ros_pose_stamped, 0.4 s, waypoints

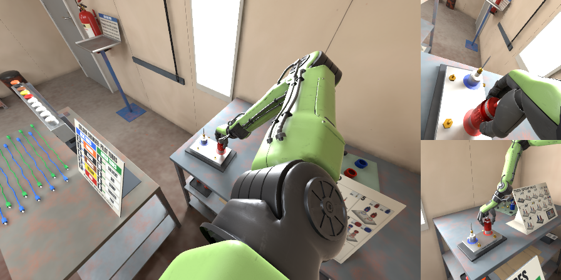R 373 -510 941, 0 0 -100, 89 -46 0, 37, tips 15 19 125, 23 72 125, 6 71 125, -10 43 55. Base. Head -52 50. Camera 96 -61 1586, 40 -51 -77, -79 -61 0
pose: {position: {x: 0.3730, y: -0.5097, z: 0.9408}, orientation: {x: -0.853, y: -0.521, z: -0.002, w: 0.001}}
gripper: {position: 0.0369}
thumb: {thumb_x: 0.0145, thumb_y: 0.0195, thumb_z: 0.1245}
index: {index_x: 0.0234, index_y: 0.0716, index_z: 0.1253}
middle: {middle_x: 0.0065, middle_y: 0.0710, middle_z: 0.1249}
ring: {ring_x: -0.0099, ring_y: 0.0435, ring_z: 0.0555}
base: {forward: 0.0000, left: 0.0000, turn_left: 0.000}
head: {pan: -0.909, tilt: 0.873}

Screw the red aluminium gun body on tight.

pose: {position: {x: 0.3732, y: -0.5086, z: 0.9386}, orientation: {x: -0.873, y: -0.488, z: -0.002, w: 0.002}}
gripper: {position: 0.0221}
thumb: {thumb_x: 0.0150, thumb_y: 0.0244, thumb_z: 0.1245}
index: {index_x: 0.0234, index_y: 0.0695, index_z: 0.1253}
middle: {middle_x: 0.0064, middle_y: 0.0690, middle_z: 0.1249}
ring: {ring_x: -0.0099, ring_y: 0.0436, ring_z: 0.0554}
base: {forward: -0.0001, left: 0.0000, turn_left: 0.000}
